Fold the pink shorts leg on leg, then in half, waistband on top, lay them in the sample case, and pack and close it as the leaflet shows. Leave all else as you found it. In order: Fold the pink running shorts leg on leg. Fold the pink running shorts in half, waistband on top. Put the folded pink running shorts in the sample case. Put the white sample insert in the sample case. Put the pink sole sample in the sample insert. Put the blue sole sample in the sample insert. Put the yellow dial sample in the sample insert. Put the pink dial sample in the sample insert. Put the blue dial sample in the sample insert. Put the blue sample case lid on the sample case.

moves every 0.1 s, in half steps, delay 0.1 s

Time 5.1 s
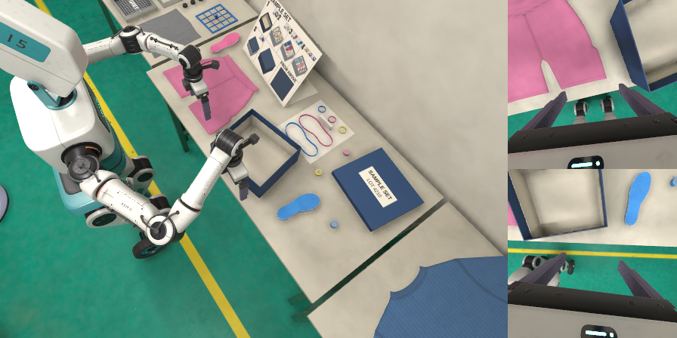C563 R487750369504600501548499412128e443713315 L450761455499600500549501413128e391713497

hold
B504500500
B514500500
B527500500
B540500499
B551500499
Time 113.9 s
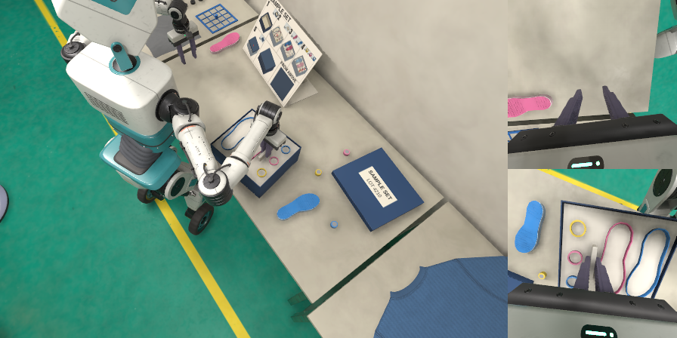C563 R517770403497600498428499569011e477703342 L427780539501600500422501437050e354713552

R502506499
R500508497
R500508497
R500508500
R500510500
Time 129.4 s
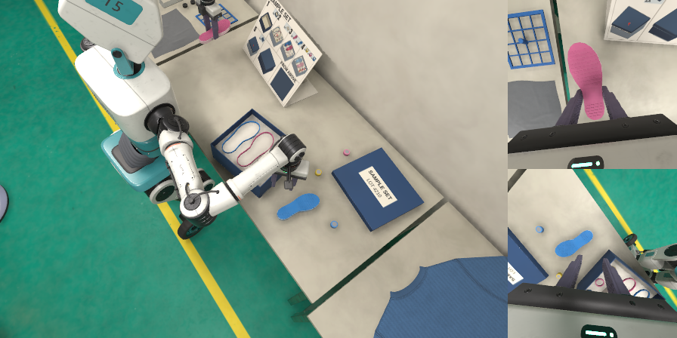C563 R531753362498600497402498522050e467700326 L454764562500600502565501424047e380707560

L461474439498492501500e473484504
L461478439498492501500
L460480440498492501500
L460486445498492501500
L464490449498494501500
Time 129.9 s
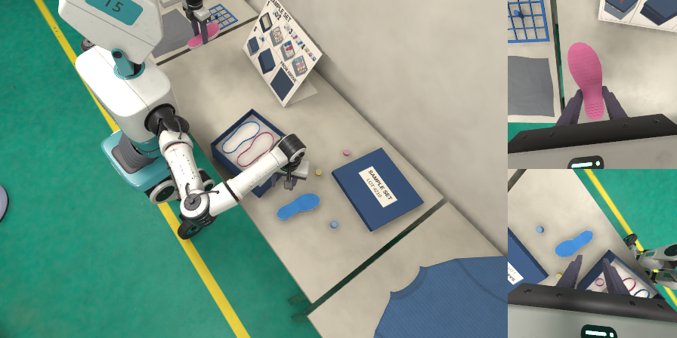C563 R531752362498600497402498522050e467700326 L444757545500600502570501429047e371704562

L470494460498496501500
L479498471498496501500
L490500485
hold
L500500500
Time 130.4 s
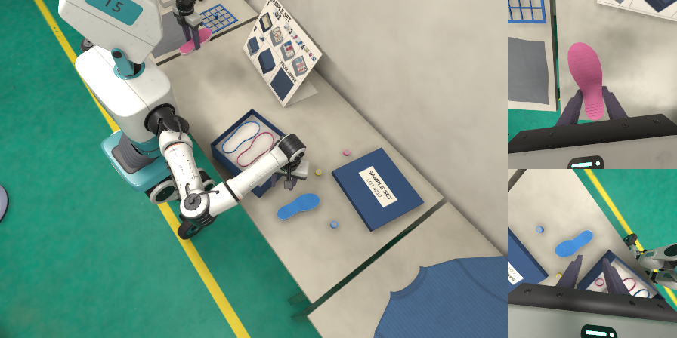C563 R531752362498600497402498522050e467700326 L437756536500600501573501432047e368704562

hold
R500500503
R500500513500496500500
R499502527500490500500
R495502542500484500500
R493502555500480500500
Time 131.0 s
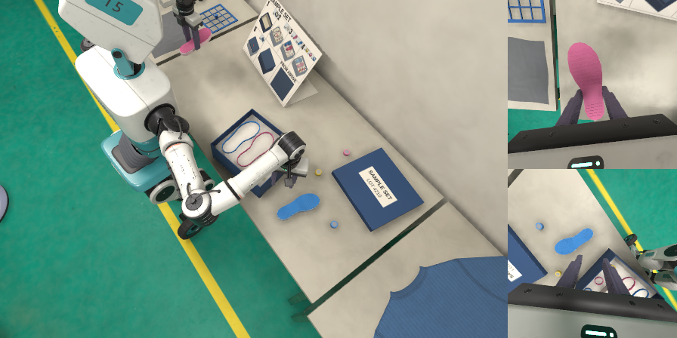C563 R531753366498600497402499519050e468701326 L437756536500600501573501432047e368704562

R491502572500476500500
R491504584500472500500
R492504589500470500500
R493502587501472502500
R492502589501472502500
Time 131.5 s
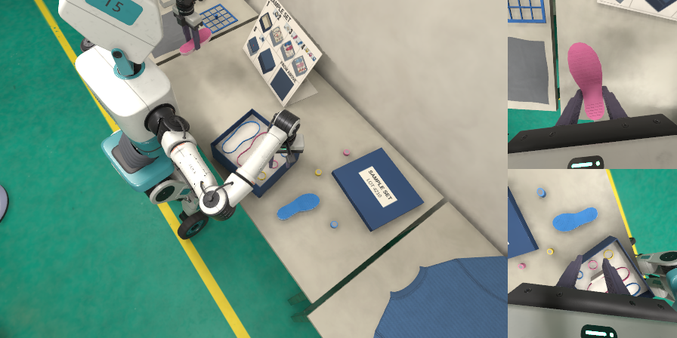C563 R529753386499600496400499495050e480706332 L437756536499600501573501432047e368704562

R489504588500470500500
R492506586502470499500e563542559
R495506583502472499500e559536563
R492506583500472500500e554522567
R489504586500470500500e548508566
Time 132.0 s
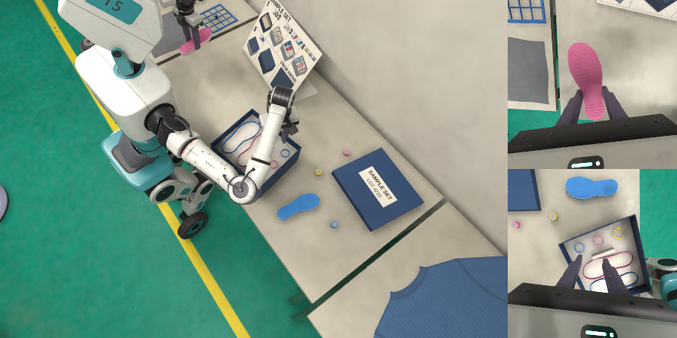C563 R527754410500600496405499468050e499717348 L437756536500600501573501432047e368703562

R491500587500470500500e544500570
R492498586501470502500e539498571
R493500577503474500500e530494563
R493500567502478499500e523488554
R495498551502484499500e514482537
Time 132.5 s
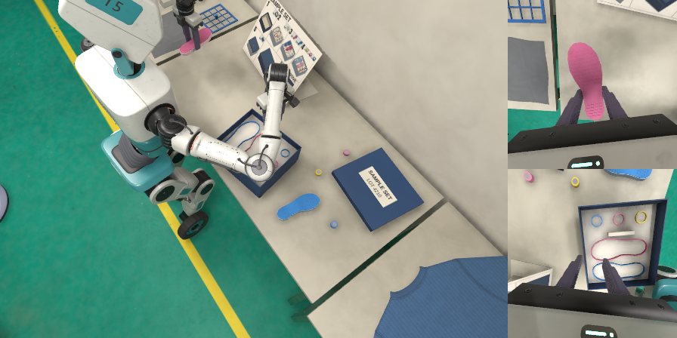C563 R525755431500600496416498445050e510718367 L437756536499600501573501432047e368704562

R496500534502488499500e509484521
R498502517e503492510
R499500506e501498502
Re499500498
hold
